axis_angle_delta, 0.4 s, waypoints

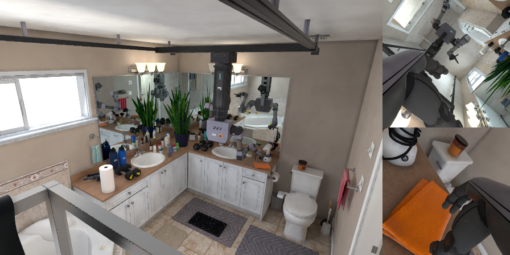R 452 -399 944, 0 0 -100, 52 -86 0, 60, tips 15 9 124, 24 84 125, 5 85 125, -14 85 122, -36 85 110. L 493 401 1630, 68 72 14, -73 66 18, 96, tips 15 12 123, 26 -103 125, 5 -106 125, -16 -106 122, -40 -102 103. Base. Camera -2355 -1019 2222, 82 50 -29, 52 -85 1

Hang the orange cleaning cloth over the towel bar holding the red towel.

right position: 1.4 0.6 -8.5; rotation: 0.18 -0.28 0.94 1.4; gripper: 6.1; thumb: 0.0 0.0 0.0; index: 0.0 0.0 0.0; ring: 0.0 0.0 0.0; little: 0.0 0.1 0.0
left position: 0.0 0.0 0.0; thumb: 0.0 0.0 0.0; index: 0.1 -0.2 -0.1; middle: 0.0 0.0 0.0; ring: 0.0 0.0 0.0
base: 0.0 0.0 0.0
